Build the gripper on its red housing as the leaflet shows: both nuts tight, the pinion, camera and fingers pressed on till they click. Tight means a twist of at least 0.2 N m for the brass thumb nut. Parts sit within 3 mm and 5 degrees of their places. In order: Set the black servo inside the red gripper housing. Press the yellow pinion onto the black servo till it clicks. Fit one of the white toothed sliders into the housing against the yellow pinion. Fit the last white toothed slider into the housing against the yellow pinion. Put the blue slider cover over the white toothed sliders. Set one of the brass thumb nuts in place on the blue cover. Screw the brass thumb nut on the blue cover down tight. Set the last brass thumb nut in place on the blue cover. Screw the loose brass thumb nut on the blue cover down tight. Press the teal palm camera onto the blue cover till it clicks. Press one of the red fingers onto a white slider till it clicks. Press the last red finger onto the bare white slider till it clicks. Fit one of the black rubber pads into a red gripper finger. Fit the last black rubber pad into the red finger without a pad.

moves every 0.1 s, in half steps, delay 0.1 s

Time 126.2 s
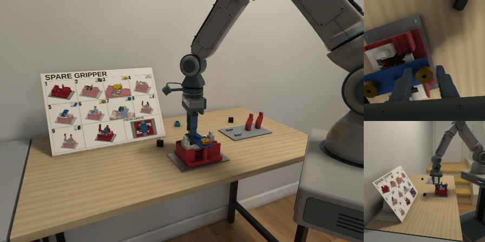C520 R510591446500600500466500594037e560463422

R502500501500376500500
R503500500500378500500
R501500498501378498500
R500498500501378498500
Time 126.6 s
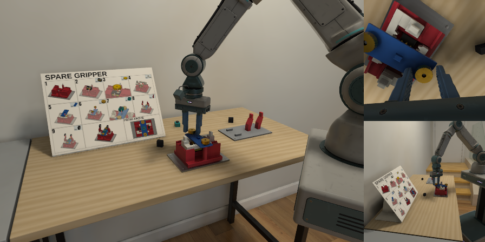C520 R511590446500600500407500536037e565464430

R500500500500376500500
R500500500500376500500
R500500500500378500500
R500500500500404500500
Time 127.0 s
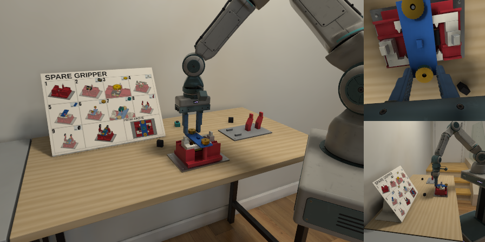C520 R511590446500600500412500452037e571467437

R500500500500448500500
hold
hold
hold
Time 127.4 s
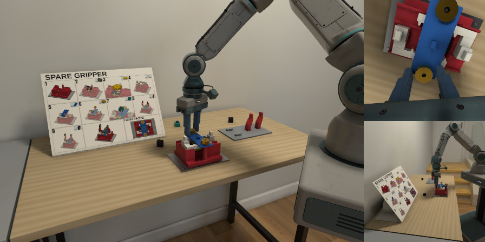C520 R510590446500600500433500426037e573470442

R502500501500502500463
hold
hold
hold
R500500500500508500500
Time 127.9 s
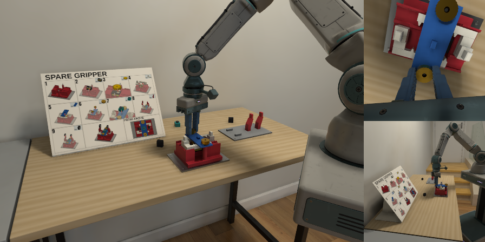C520 R510590446500600500432500426024e573470441

R500500500500548500500
R500500500500592500500
R500500500500616500500
R500500500499622502500
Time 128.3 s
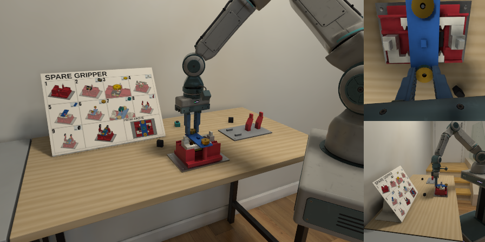C520 R511590446500600500413500451024e571468439

R500500500499624502500
R500500500500624500500
R499500502500622500500
R497500500500622500500
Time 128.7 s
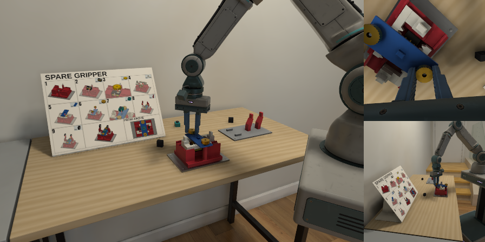C520 R511590446500600500410500543024e566465431

R497500500500624500500
R497500500500624500500
R497500500500622500500
R497500500500622500500
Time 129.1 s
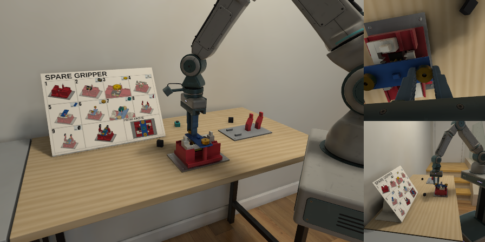C520 R511590446500600500464500593024e561463423

R497500500499624502500
R497500500499624502500
R497500500500622500500
R496500502500622500500
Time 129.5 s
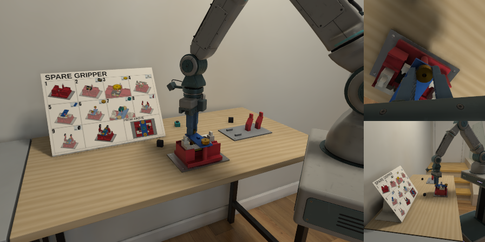C520 R511590446500600500556500583024e556462416

R496500502500624500500
R496500502502624501500
R497500500502624501500
R497500500502624501500
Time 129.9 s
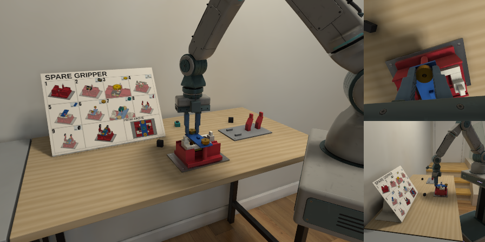C520 R511591446501600500599499512024e551463409

R497500500499624502500
R496500499499624502500
R496500499499624502500
R496500499500626500500
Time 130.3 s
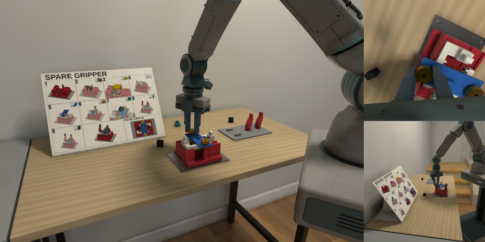C520 R511590446500600500575499433026e545465401

R497502500502624501500
R499502502502616501500
R499502502500578500500
hold
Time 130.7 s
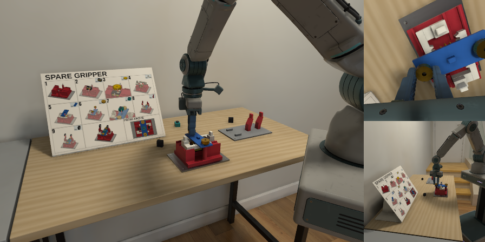C520 R510590446500600500502500400025e540468393

R500502500500508500500
hold
hold
R500502500500514500500
R500502500500524500500
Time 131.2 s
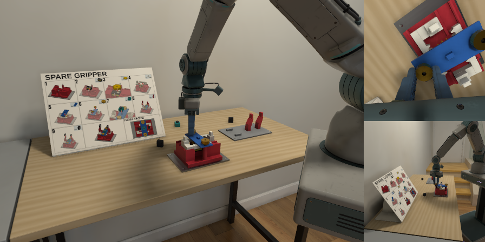C520 R510590446500600500496500400024e539468392

R500502500500522500500
hold
hold
R503500500500500500510
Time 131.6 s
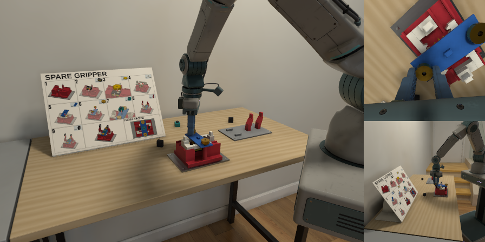C520 R510590446500600500485500401025e538469391

R503500500500500500509
hold
R500500500
hold
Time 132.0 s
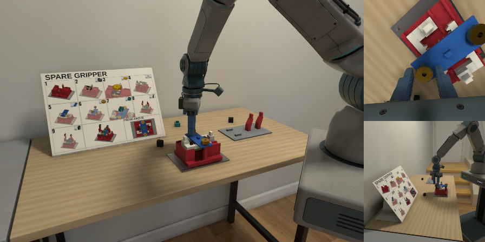C520 R510591446500600500485500401034e539469391

hold
R499482502
R498464509500496500500
R492456534503478502500
R487466558507460508515
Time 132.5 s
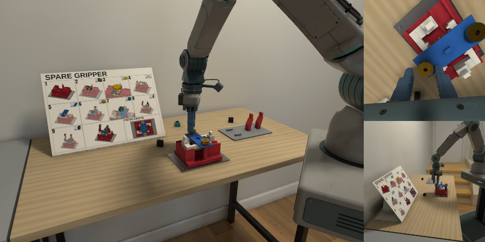C520 R510587447500600500485500401034e540467391

R478480579516444515500
R477490583527438520500
R476494585536436522500
R477500583539436522500
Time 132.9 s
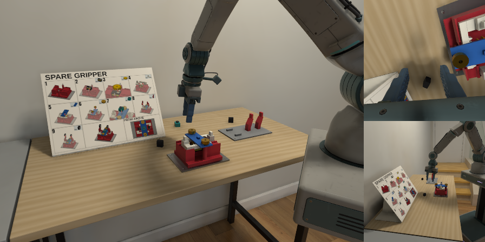C520 R507583460490599509519511402049e545465399

R477504588536434509500
R480508590532432497500
R478514589528430486500
R478516589523430482500
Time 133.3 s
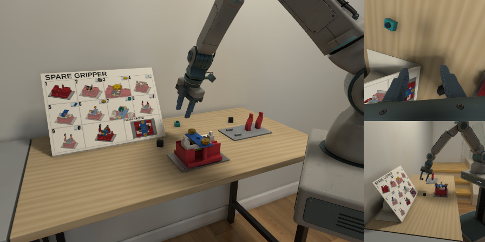C520 R502583478475594524559534427049e550465413

R483520582511430476500
R486524575500434467500
R491528568487436460500
R492530564480436460500
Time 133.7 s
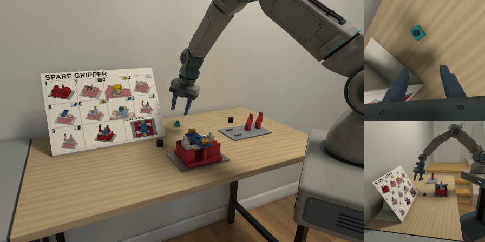C520 R498588496482597518593522471049e548475426

R492538567480436467500
R491546566482440477500
R491550548490456487500
R493546532495474496500
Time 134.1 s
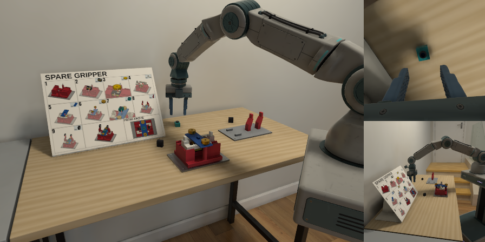C520 R497596509499600501599500512049e544498442

R495528514500488500500
hold
R497500500
hold
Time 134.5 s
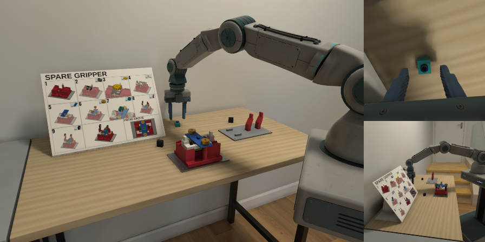C520 R497601512500600500598500520049e544508446

hold
R500518500
R500536500502500501500
R500544500
R500534500
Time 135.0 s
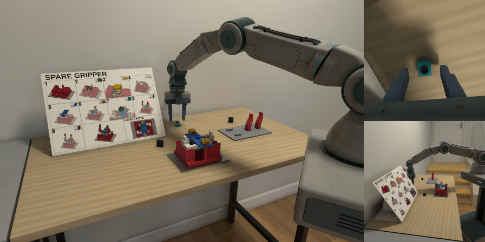C520 R496605512500600500598500520049e544510447

R500518500
R500508500
hold
R500500500500500500460
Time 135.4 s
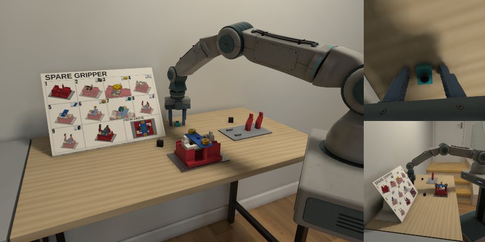C520 R496609512500600500598500520049e543513447

R500500500500500500460
R500500500500500500460
hold
hold
R500498500500500500475
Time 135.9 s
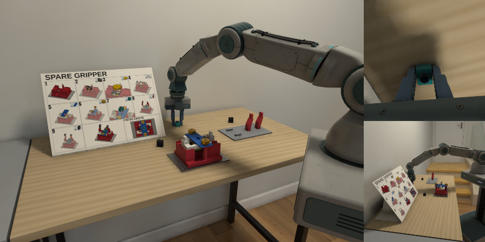C520 R496609512500600500598500520022e543513447

hold
hold
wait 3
R501478496
R501456488502498501500
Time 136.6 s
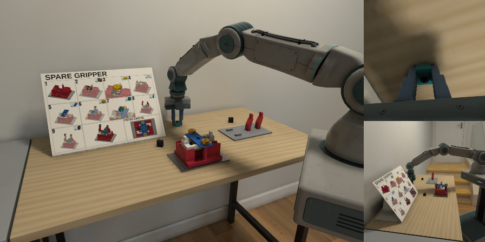C520 R496609512500600500598500520022e543513447

R506432469508496509500
R513428447516492515500
R515432431526492522500
R515444424531492528500
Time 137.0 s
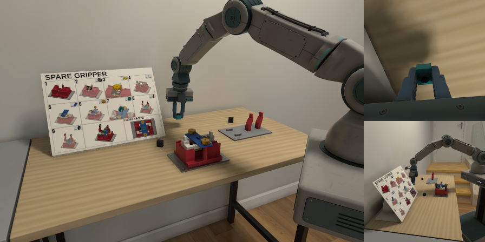C520 R498596505492599508597506524022e545495441

R518454416531492528500
R526458399521488518500
R531462383507488508500
R532470374498488499500
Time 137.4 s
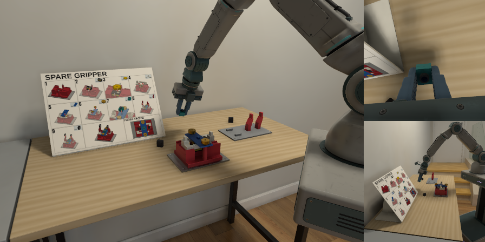C520 R501587486475594525593516532022e554470427

R536478369490488490500
R539488364476488472500
R542494361466488459500
R541502366467490460500
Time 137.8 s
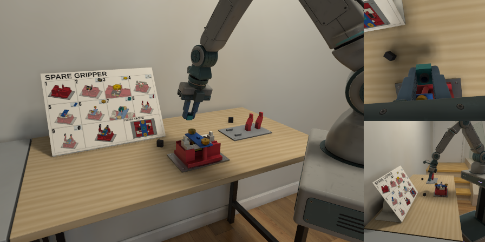C520 R508582463480596517592512538022e559459413

R539510379477492470500
R530520410488494483500
R518524443
R508518476
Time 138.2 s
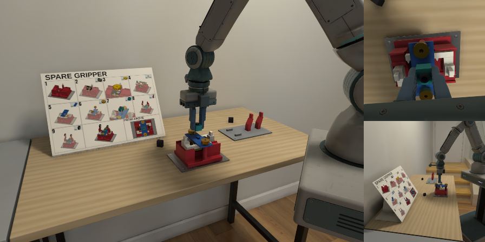C520 R515584439500600501590500543022e557456404

hold
R500500500
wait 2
R500506500
R500514497502500501500
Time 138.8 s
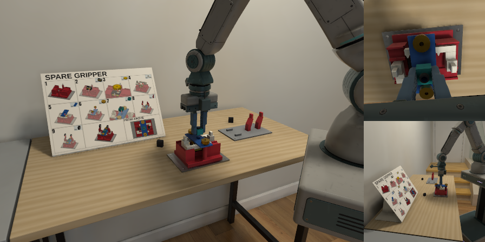C520 R516586436501600500590500543022e556457403

R500518497
R500516497
R500516500
R500516500
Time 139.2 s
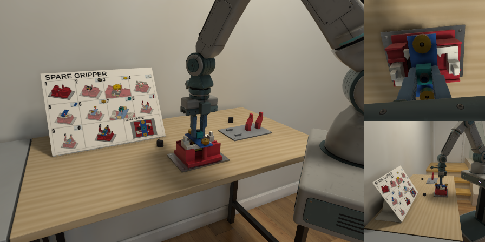C520 R515589436500600500590500543022e555458404

R500520500
R500518500
R500518500
hold
